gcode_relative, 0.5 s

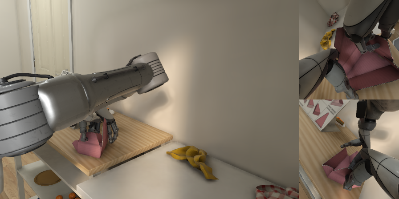R 582 90 72, 0 0 -100, 99 12 0, 0, tips 17 32 122, 22 45 118, 7 49 68, -11 46 60. L 688 115 45, -2 19 -98, -12 97 19, 104, tips 9 10 133, 24 -113 135, 7 -113 135, -12 -113 131. Base. Camera -103 -596 527, 84 48 -27, 51 -86 6

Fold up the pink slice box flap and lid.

T1 G91 G1 X-0.4 Y0.1 Z0.2
T2 G91 G1 X1.9 Y4.2 Z-17.5 A-13.9 B-1.6 C-2.8 S95.0
T2 M100 (index) 0.6 0.9 0.3
